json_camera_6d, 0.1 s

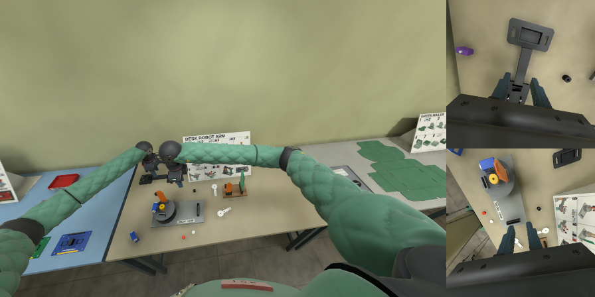R -204 163 723, -1 72 69, -7 -69 72, 24. L -433 153 965, 0 72 69, 14 68 -71, 42. Base. Camera 843, 0 -72 -69
{"right": {"position": [-0.204, 0.163, 0.723], "rotation": [-0.997, 0.047, -0.058, -0.075, -0.691, 0.719], "gripper": 0.024}, "left": {"position": [-0.433, 0.153, 0.965], "rotation": [0.990, -0.100, 0.104, 0.144, 0.685, -0.714], "gripper": 0.042}, "base": [0.000, 0.000, 0.000]}

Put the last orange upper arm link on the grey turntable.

{"right": {"position": [-0.149, 0.157, 0.734], "rotation": [-0.997, 0.052, -0.060, -0.079, -0.690, 0.719], "gripper": 0.024}, "left": {"position": [-0.434, 0.160, 0.971], "rotation": [0.990, -0.099, 0.105, 0.144, 0.688, -0.711], "gripper": 0.042}, "base": [0.000, 0.000, 0.000]}
